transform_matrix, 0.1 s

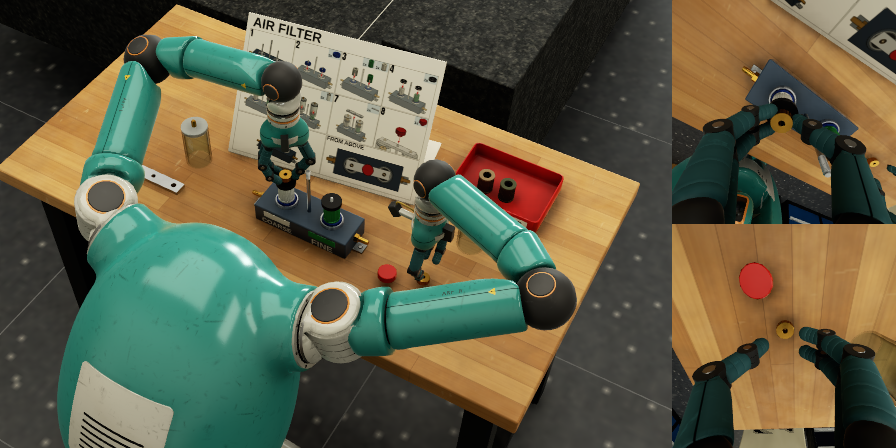R 383 -254 897, 0 0 -100, 100 0 0, 33, tips 0 -25 145, 12 25 147, -12 24 147. L 398 58 966, -1 0 -100, 55 -84 0, 15, tips 0 16 145, 12 -15 146, -12 -16 146. Base. Camera -653 -660 2337, 55 32 -77, 50 -86 0
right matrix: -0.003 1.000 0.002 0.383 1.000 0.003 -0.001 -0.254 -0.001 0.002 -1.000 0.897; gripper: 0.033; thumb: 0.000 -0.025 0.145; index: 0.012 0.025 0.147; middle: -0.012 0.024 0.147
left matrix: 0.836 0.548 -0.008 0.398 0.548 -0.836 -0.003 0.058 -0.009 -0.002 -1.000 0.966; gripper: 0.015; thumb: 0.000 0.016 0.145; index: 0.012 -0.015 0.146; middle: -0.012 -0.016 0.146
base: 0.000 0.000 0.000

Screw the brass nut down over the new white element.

right gripper: 0.032; index: 0.012 0.024 0.146; middle: -0.012 0.025 0.146
left matrix: 0.926 0.379 -0.009 0.396 0.379 -0.926 -0.002 0.058 -0.009 -0.002 -1.000 0.965; gripper: 0.018; thumb: 0.000 0.019 0.145; index: 0.012 -0.018 0.145; middle: -0.012 -0.019 0.146
